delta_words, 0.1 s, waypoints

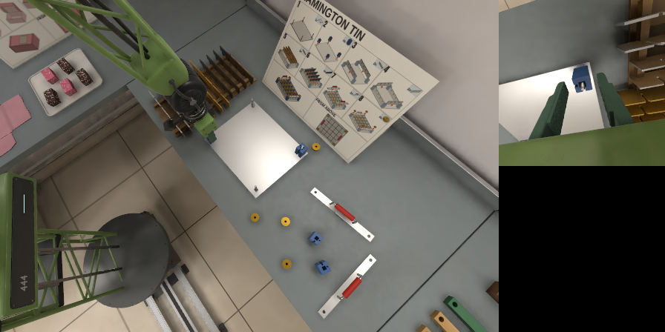R -182 647 323, 0 100 0, -65 0 76, 46. Base. Camera 1556, -7 95 31, 100 7 0

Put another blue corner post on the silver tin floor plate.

R right 13 up 30 near 14 tipaway 0 B500500500
